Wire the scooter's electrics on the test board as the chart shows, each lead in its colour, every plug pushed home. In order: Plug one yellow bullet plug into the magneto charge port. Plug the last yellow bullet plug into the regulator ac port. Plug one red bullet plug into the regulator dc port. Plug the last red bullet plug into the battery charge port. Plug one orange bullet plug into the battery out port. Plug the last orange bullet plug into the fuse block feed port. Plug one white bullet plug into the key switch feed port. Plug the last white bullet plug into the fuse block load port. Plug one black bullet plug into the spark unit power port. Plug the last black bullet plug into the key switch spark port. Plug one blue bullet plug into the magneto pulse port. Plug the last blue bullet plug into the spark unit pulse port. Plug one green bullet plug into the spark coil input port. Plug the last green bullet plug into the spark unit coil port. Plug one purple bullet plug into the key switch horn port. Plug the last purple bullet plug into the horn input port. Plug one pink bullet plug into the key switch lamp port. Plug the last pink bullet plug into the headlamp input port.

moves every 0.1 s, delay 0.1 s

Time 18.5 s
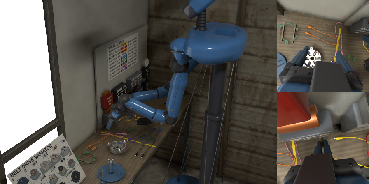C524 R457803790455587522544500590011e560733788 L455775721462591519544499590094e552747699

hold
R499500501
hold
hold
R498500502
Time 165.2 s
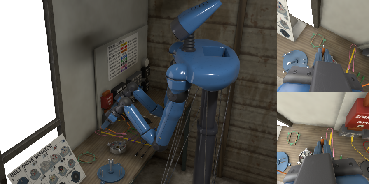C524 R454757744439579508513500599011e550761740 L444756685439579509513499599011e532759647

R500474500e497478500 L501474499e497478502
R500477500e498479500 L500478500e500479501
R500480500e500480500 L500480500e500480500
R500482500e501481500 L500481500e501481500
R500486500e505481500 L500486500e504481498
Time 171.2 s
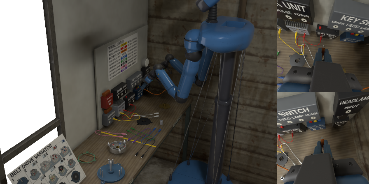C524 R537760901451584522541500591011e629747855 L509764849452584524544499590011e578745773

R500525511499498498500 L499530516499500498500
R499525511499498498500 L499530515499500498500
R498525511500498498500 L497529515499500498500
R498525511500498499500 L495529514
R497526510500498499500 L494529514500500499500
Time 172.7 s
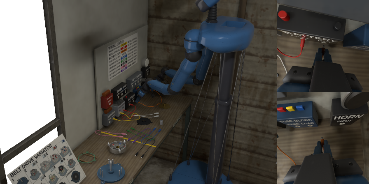C524 R532795914453587515531500595011e626747859 L497802869456587522544500590011e567737790

hold
hold
hold
hold
L499499501
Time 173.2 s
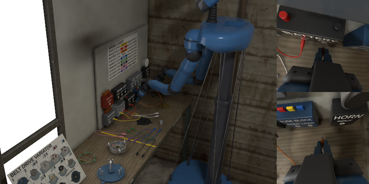C524 R532795914453587515531500595011e626747859 L498802869456587522544500590011e567737790

L498499501
L498499500
L498499500
hold
L499500501
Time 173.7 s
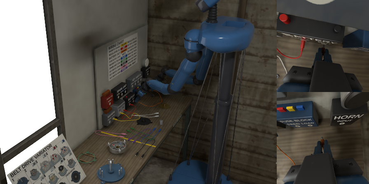C524 R532795914453587515531500595011e626747859 L496802869456587522544500590011e566736791

L499500501
hold
L499500500
L498500500
L498499501
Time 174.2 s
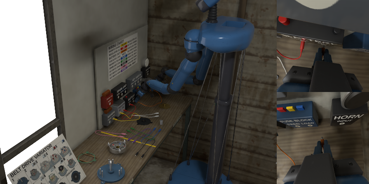C524 R532795914453587515531500595011e626747859 L496802869456587522544500590011e566736791

hold
L499499502
L498499502
L498499502
L498499502
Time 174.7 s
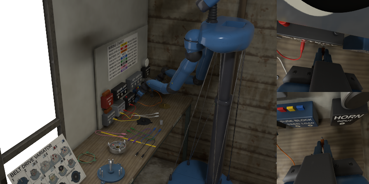C524 R532795913453587515531500595011e626747859 L495802870456587522544500590011e565735792

L498499502
L497499502
L497499502
L497499503
hold
L500500500500500500500
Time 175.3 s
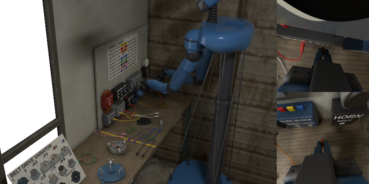C524 R532795913453587515531500595011e626747859 L495802870456587521544500590011e565735793

hold
L500500501
hold
hold
hold
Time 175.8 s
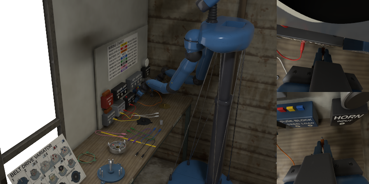C524 R532795913453587515531500595011e626747859 L495802870456587521543500590011e565735793

hold
L499499501501501501500
L498499501
L497499502
L496499503
hold
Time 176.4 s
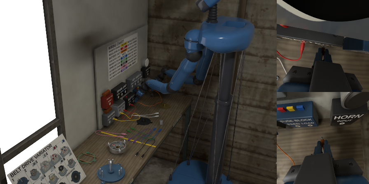C524 R532795913453587515531500595011e626747859 L495802870456587521544500590011e565735793

L495499503
L494499503
L494499504
L493499504
L493499504
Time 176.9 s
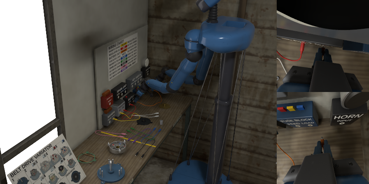C524 R533794913452587515531500595011e626747859 L494802870456587521544500590011e564734793

L492499504
L493499504
hold
hold
L496498503
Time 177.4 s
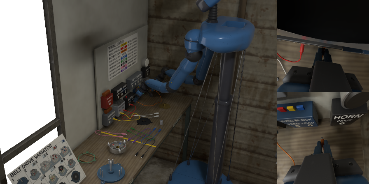C524 R532795913452587515531500595011e626747859 L494802870457588521544500590011e563734794

L497498502
L498498501
L500498501
L501498500
L502498499
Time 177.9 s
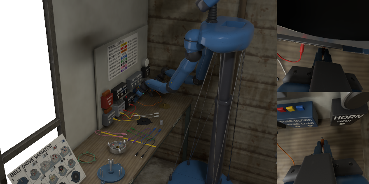C524 R532795914453587515531500595011e626747859 L494802870456587522544500590011e564734793

hold
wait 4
L501499499
hold
hold
hold
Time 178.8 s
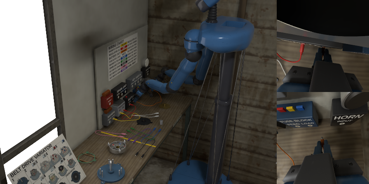C524 R532795914453587515531500595011e626747859 L494802870455587522544500590011e564735793

L501499499500500500516
hold
hold
hold
hold
hold
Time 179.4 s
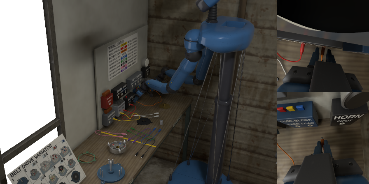C524 R532795914453587515531500595011e626747859 L494802870455587522544500590027e564735793

hold
hold
R499500499 L506493499
R498500497 L512485496
R497500496 L518480491500502500500
R497501495 L521478487500504500500
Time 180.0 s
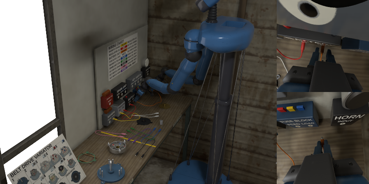C524 R531795913453587515531500595011e625746859 L497798869455587522545500590027e568738788

R496501495 L520480483500509500500
R495501495 L516483481499515500500
R494502495500501500500 L512488482499517500500
R494502494 L509491484500517500500
R495502494 L507493485500517499500
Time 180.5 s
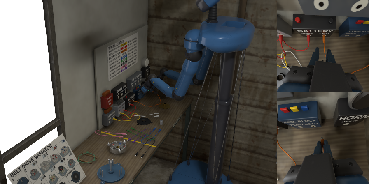C524 R529796910453587516532500595011e624746859 L507788860462587532564500577027e576744775

R495501495 L507494486500517499500
R495501495500501501500 L507495486500517500500
R495501494 L507496487500517500500
R496502493 L507497488500516500500
R495502494500501500500 L508498490500516500500
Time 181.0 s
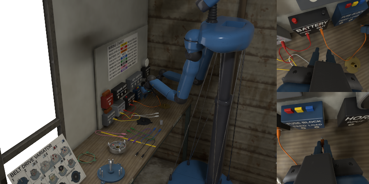C524 R526797907452586516533500594011e624746859 L511785852475587542586500552027e579746767

R495502494 L509499492500517500500
R495501494500501500500 L510499492500517500500
R495501494 L511499493500517500500
R495501494500501500500 L512500494500517500500
R495501494500502500500 L512500494500517499500
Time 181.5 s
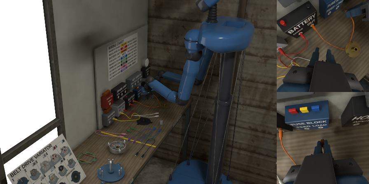C524 R523798904453586517534500594011e622746858 L516785848489587549598500522027e580747764

R496501494 L512500494500516499500
R496502494500501500500 L512501494500516500500
R495502494500501500500 L512502493499517500500
R495501494500502500500 L512502493499517500500
R495501494 L511502494500517500500
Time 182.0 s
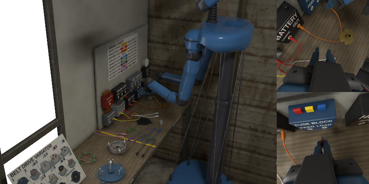C524 R520799900453586519537500593011e621746858 L523785844506587549599500489027e579747764

R495502494500501500500 L511503494500517500500
R494502495500501500500 L510503495499517500500
R495502495500502500500 L510503494499516500500
R495501495 L510504494499516500500
R495501495500501500500 L509505494499517500500
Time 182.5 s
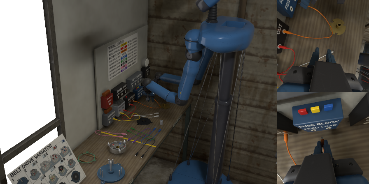C524 R518800897454587520540500592011e619745858 L529787841520588544591500458027e578746765

R494502495500501500500 L509505495499517500500
R494502496500501500500 L509506495500517500500
R494501496500501500500 L509507495500517500500
R493501496500501500500 L508508495499517501500
R493502497500501500500 L507509495499517501500
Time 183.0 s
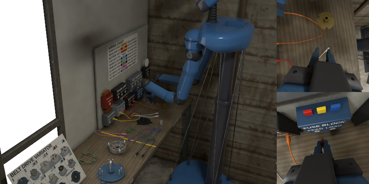C524 R514801895454587521542500591011e616745858 L534791838533588534572499431027e575746767

R493501498 L507509495499516500500
R493501498500501500500 L507510495499516501500
R494501498 L506510495500515501500
R495501499 L504509496500513500500
R496500500 L503507498499510500500
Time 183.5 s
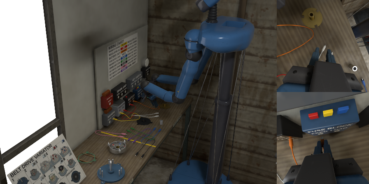C524 R510802894455587522543500590011e613744858 L537796835541589522548500413027e573745770

R497500500 L502505499499506501500
R498500500 L501502499500503501500
hold
hold
hold
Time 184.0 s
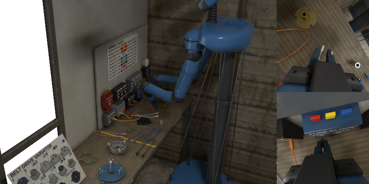C524 R509802894455587522543500590011e612743858 L538798835542589518541499409027e573744771

L500500500
R499500501
R498500502
hold
R499499501
R499499501
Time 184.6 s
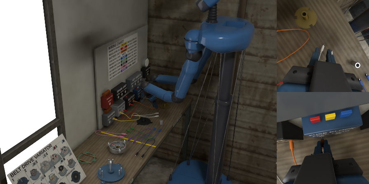C524 R508803894455587522543500590011e611743859 L538798835542589518541499409027e573744771

R499500501
R499500501
R499500501
R498500501
R498500501
